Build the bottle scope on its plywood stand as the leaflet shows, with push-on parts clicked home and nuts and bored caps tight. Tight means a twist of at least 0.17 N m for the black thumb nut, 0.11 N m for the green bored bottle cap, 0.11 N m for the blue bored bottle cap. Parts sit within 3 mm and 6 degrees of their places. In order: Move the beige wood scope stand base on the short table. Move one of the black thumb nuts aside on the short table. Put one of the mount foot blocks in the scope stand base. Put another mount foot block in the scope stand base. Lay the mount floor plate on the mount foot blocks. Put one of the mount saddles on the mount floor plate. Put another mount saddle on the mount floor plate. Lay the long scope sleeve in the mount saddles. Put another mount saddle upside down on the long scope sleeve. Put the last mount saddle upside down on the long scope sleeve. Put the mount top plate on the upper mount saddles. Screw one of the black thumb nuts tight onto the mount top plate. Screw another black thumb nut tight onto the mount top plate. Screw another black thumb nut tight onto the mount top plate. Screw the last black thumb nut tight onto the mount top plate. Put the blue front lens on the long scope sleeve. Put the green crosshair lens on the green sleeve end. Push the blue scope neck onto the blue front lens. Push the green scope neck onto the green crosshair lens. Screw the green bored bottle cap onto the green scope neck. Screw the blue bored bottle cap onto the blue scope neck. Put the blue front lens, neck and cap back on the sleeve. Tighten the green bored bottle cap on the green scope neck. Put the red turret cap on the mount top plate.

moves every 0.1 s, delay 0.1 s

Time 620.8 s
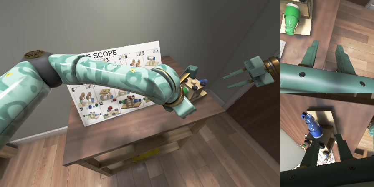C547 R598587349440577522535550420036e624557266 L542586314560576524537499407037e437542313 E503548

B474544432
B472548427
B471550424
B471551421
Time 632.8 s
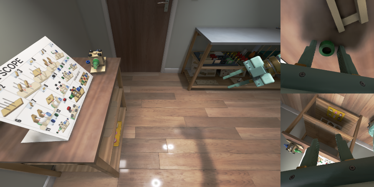C547 R598586349440577522535550421036e624557266 L344617339507599508422500562043e368541271 E503548

L499502500500500500497
hold
L500502500500501501497
hold
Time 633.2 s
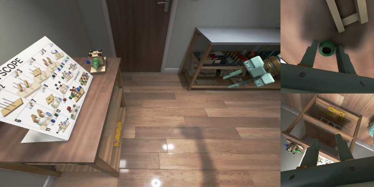C547 R598586349440577522535550421036e624557266 L344617339507599508422500562038e368541271 E503548

L499502501500500500497
hold
L499502500501500500497
hold
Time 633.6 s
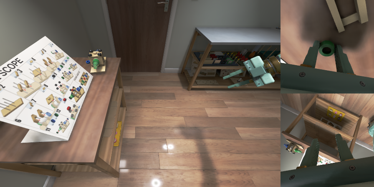C547 R598586349440577522535550421036e624557266 L344617339507600507422500563033e368541271 E503548

L499502500500500500497
hold
L500501500500500501497
L500497500501500500497
